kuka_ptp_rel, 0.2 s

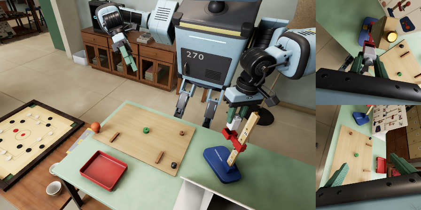R joints -20 97 55 131 114 -47 -79, 427 -243 304, 37 65 -66, 73 24 64, 110. L joints 146 41 -119 111 106 -76 101, 471 206 232, 3 3 -100, 61 -79 -1, 29. Torso joints 415. Base. Camera 986 136 638, -71 -31 -63, -44 90 4

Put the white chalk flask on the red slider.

R: PTP_REL {A1 -0.02, A2 -0.09, A3 -0.02, A4 0.03, A5 -0.02, A6 -0.02, A7 -0.04}
L: PTP_REL {A1 -0.20, A2 0.00, A3 -0.18, A4 0.07, A5 -0.28, A6 0.28, A7 0.86}
L: GRIP(0.0)
